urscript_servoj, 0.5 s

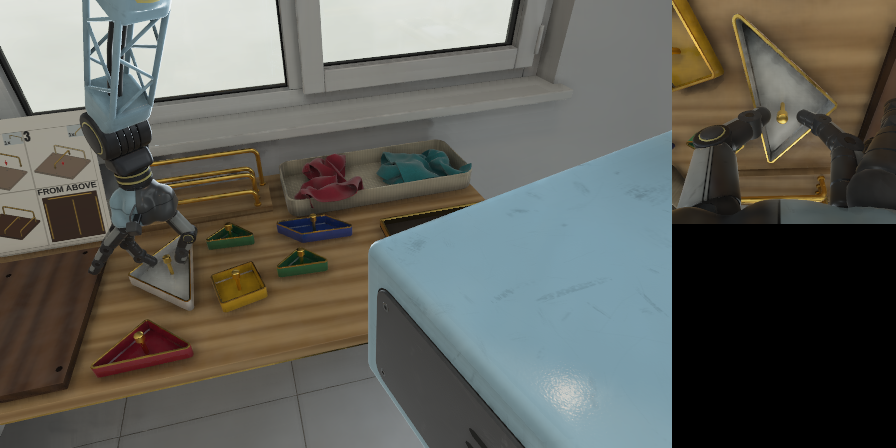R joints -24 80 -1 60 1 40 -47, 820 328 55, 0 0 -100, 34 94 0, 34, tips 0 -30 176, 30 124 157, 0 28 178, -30 124 157. Torso joints 753. Camera 63 298 611, 72 -35 -60, -46 -89 -4
servoj([-0.4151, 1.3945, -0.0148, 1.0497, 0.0220, 0.6981, -0.8254])
rq_move(197)
set_thumb([0.000, -0.030, 0.176])
set_index([0.030, 0.124, 0.157])
set_middle([0.000, 0.028, 0.178])
set_ring([-0.030, 0.124, 0.157])
set_torso([0.753])

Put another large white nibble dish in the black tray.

rq_move(224)
set_thumb([0.000, -0.021, 0.176])
set_middle([0.000, 0.020, 0.178])
